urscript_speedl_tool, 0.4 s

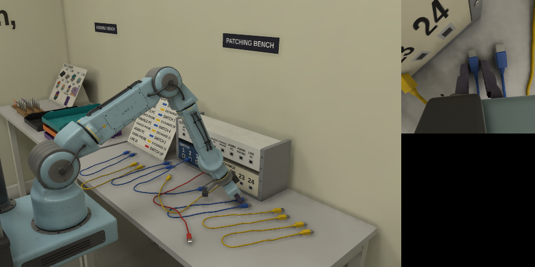R 140 681 1213, 54 83 13, 23 0 -97, 22. Base. Camera 1446, 0 33 94, 100 0 0

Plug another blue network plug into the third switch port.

speedl(in_tool([-0.001, 0.000, 0.002, 0.00, 0.00, 0.00]), a=5)
rq_move(227)
set_base([0.000, 0.000, 0.000])
